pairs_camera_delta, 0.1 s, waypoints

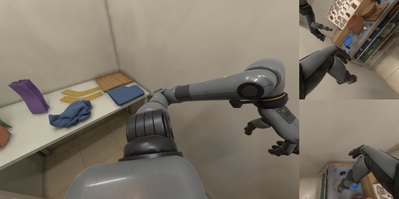R 547 219 115, 0 76 65, 99 -7 8, 96, tips 17 -13 122, 29 106 123, 6 107 125, -18 107 121. L 366 133 327, 17 68 71, -52 -55 65, 52, tips 17 -13 124, 27 -80 125, 6 -81 125, -16 -81 121. Base. Head 84 40. Camera 594, 0 -77 -64

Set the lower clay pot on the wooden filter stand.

R: position x=-4 y=-4 z=+1 rotation rx=-0.1 ry=+0.2 rz=-0.3 | L: position x=-4 y=-3 z=+1 rotation rx=-0.1 ry=-0.3 rz=-0.9 thumb thumb_x=+0 thumb_y=+0 thumb_z=+0 index index_x=+0 index_y=+0 index_z=+0 middle middle_x=+0 middle_y=+0 middle_z=+0 ring ring_x=+0 ring_y=+0 ring_z=+0 | base forward=+0 left=+0 turn_left=-1.0 | head pan=-0.6 tilt=+0.1
